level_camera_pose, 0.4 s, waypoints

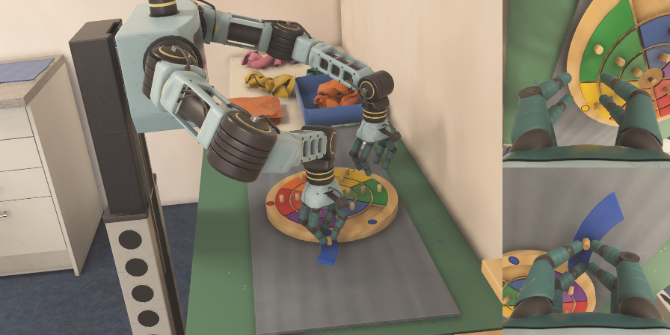R 87 725 1087, 1 100 -1, -89 0 -45, 8, tips 19 -12 131, 19 12 132, -19 9 129, -19 -7 129. L 248 721 1381, -4 100 3, -87 -2 -49, 40, tips 19 28 131, 19 -28 131, -19 -28 131, -19 28 131. Base. Camera 812, -5 45 89, 99 10 0
R522681522501600499411500455008t500500500i500500500m500500500r500500500 L562680595496600503413498451040t500500500i500500500m500500500r500500500 B500500500

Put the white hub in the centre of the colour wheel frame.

R534677537504600495400503492000t500502499i500496498m500503501r500498501 L564679627490599513414498449041i500499500m500499500r500501500
